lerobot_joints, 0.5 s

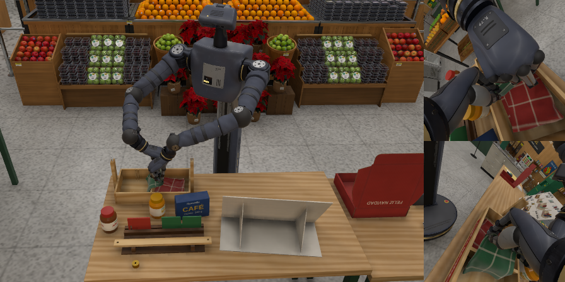R joints 59 25 -71 64 109 -80 -92, 517 -77 116, -7 13 -99, -48 86 15, 0, tips 13 37 125, 24 47 125, 5 51 125, -10 43 56, -22 42 51. L joints 77 11 -102 63 89 -43 -9, 599 -31 113, -7 13 -99, -48 87 15, 0, tips 15 -38 126, 24 -50 126, 5 -50 127, -10 -43 56, -22 -42 51. Torso joints 849. Base. Camera 1705 767 1231, -75 -36 -56, -45 89 2
{"right_j1.pos": 59.0, "right_j2.pos": 25.3, "right_j3.pos": -71.1, "right_j4.pos": 63.7, "right_j5.pos": 109.3, "right_j6.pos": -79.6, "right_j7.pos": -91.6, "right_grip.pos": 0, "right_thumb_x.pos": 12.8, "right_thumb_y.pos": 37.0, "right_thumb_z.pos": 124.5, "right_index_x.pos": 24.1, "right_index_y.pos": 47.3, "right_index_z.pos": 124.8, "right_middle_x.pos": 5.5, "right_middle_y.pos": 50.8, "right_middle_z.pos": 125.3, "right_ring_x.pos": -10.1, "right_ring_y.pos": 43.2, "right_ring_z.pos": 55.7, "right_little_x.pos": -22.0, "right_little_y.pos": 41.9, "right_little_z.pos": 50.6, "left_j1.pos": 76.9, "left_j2.pos": 11.0, "left_j3.pos": -101.7, "left_j4.pos": 63.2, "left_j5.pos": 89.2, "left_j6.pos": -43.3, "left_j7.pos": -9.2, "left_grip.pos": 0, "left_thumb_x.pos": 15.4, "left_thumb_y.pos": -37.9, "left_thumb_z.pos": 125.6, "left_index_x.pos": 24.1, "left_index_y.pos": -50.2, "left_index_z.pos": 125.7, "left_middle_x.pos": 4.5, "left_middle_y.pos": -50.0, "left_middle_z.pos": 126.6, "left_ring_x.pos": -10.0, "left_ring_y.pos": -42.7, "left_ring_z.pos": 55.6, "left_little_x.pos": -21.7, "left_little_y.pos": -41.6, "left_little_z.pos": 50.6, "t1.pos": 848.6, "forward.pos": 0.0, "left.pos": 0.0, "turn_left.pos": 0.0}

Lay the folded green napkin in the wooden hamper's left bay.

{"right_j1.pos": 50.2, "right_j2.pos": 17.1, "right_j3.pos": -67.2, "right_j4.pos": 52.7, "right_j5.pos": 115.6, "right_j6.pos": -78.7, "right_j7.pos": -101.7, "right_grip.pos": 0, "right_thumb_x.pos": 16.5, "right_thumb_y.pos": 52.9, "right_thumb_z.pos": 119.0, "right_index_x.pos": 21.2, "right_index_y.pos": 40.3, "right_index_z.pos": 121.9, "right_middle_x.pos": 5.6, "right_middle_y.pos": 43.9, "right_middle_z.pos": 121.9, "right_ring_x.pos": -10.4, "right_ring_y.pos": 42.8, "right_ring_z.pos": 55.8, "right_little_x.pos": -21.4, "right_little_y.pos": 41.2, "right_little_z.pos": 51.0, "left_j1.pos": 75.9, "left_j2.pos": 11.5, "left_j3.pos": -107.9, "left_j4.pos": 62.1, "left_j5.pos": 89.1, "left_j6.pos": -51.0, "left_j7.pos": -8.5, "left_grip.pos": 0, "left_thumb_x.pos": 16.9, "left_thumb_y.pos": -56.9, "left_thumb_z.pos": 119.0, "left_index_x.pos": 21.9, "left_index_y.pos": -42.5, "left_index_z.pos": 122.7, "left_middle_x.pos": 5.1, "left_middle_y.pos": -41.1, "left_middle_z.pos": 122.1, "left_ring_x.pos": -10.1, "left_ring_y.pos": -43.0, "left_ring_z.pos": 55.3, "left_little_x.pos": -21.0, "left_little_y.pos": -40.8, "left_little_z.pos": 51.4, "t1.pos": 849.0, "forward.pos": 0.0, "left.pos": 0.0, "turn_left.pos": 0.0}
